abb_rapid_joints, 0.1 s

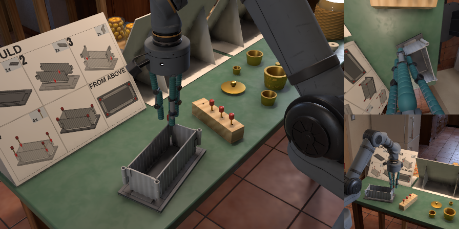R joints 12 -1 36 95 -15 58 35, 603 -110 91, 0 0 -100, -88 -47 0, 28. Torso joints 722. Base. Camera 106 425 614, 55 -60 -58, -75 -66 -2
MoveAbsJ [12.1,-0.9,35.9,94.6,-15.3,57.7,35.4], vmax, fine, tool0;
g_MoveTo 28.4;
Set_torso [722.0];
Set_base [0.0,0.0,0.0];

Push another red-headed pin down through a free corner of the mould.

MoveAbsJ [12.2,-0.9,35.5,94.4,-15.6,58.4,35.2], vmax, fine, tool0;
